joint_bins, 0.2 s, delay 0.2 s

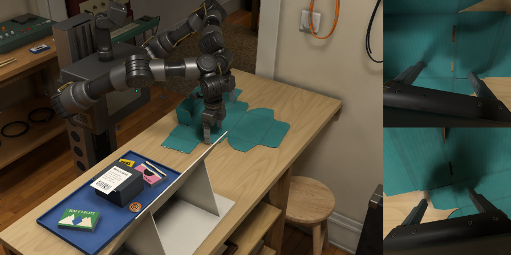R joints 124 -12 -129 51 -73 56 -37, 609 -20 874, -1 6 -100, -13 99 6, 100. L joints 133 21 -119 100 -70 34 160, 527 185 865, 5 -1 -100, 9 100 0, 110. Torso joints 456. Base. Camera 1380 -1245 1879, -48 67 -56, 82 57 -1

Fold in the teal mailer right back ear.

127 129 130 130 128 125 130 232 128 128 128 128 128 128 128 255 128 128 128 128
